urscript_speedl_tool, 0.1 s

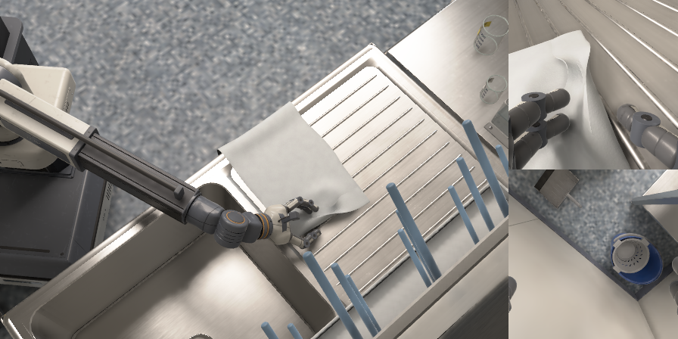R -846 1395 255, 0 100 0, 100 0 -9, 126, tips 0 -75 146, 12 74 147, -12 74 147. L 138 1503 544, 79 55 27, 20 19 -96, 39, tips 0 29 145, 12 -27 147, -12 -28 146. Camera 2418, 0 91 41, 100 0 0

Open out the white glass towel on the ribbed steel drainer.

speedl(in_tool([0.000, 0.000, 0.000, 0.00, 0.00, 0.00]), a=5) # right
rq_move(0) # right
set_thumb([0.000, 0.000, 0.000]) # right
set_index([0.000, 0.000, 0.000]) # right
set_middle([0.000, 0.000, 0.000]) # right
speedl(in_tool([0.000, 0.000, 0.000, 0.00, 0.00, 0.00]), a=5) # left
rq_move(185) # left
set_thumb([0.000, -0.037, -0.001]) # left
set_index([0.000, 0.051, 0.003]) # left
set_middle([0.000, 0.041, 0.003]) # left
